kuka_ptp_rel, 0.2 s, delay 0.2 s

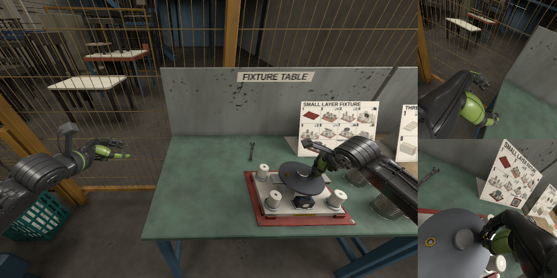R joints 36 63 -27 111 41 -90 59, 489 -409 140, 1 0 -100, 85 -53 1, 3, tips 15 39 124, 25 56 125, 6 58 125, -10 41 58, -21 40 53. L joints 14 63 -4 125 42 -59 100, 517 304 233, 55 -61 -57, -74 -67 1, 63, tips 15 -8 124, 24 -86 126, 6 -86 125, -10 -40 66, -21 -39 59. Torso joints 439. Base. Camera 108 0 583, 80 0 -59, 0 -100 0

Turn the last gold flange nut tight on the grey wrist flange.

R: GRIP(0.0)
L: PTP_REL {A1 -0.06, A2 0.03, A3 0.05, A4 0.00, A5 0.02, A6 0.04, A7 0.00}
L: GRIP(63.5)
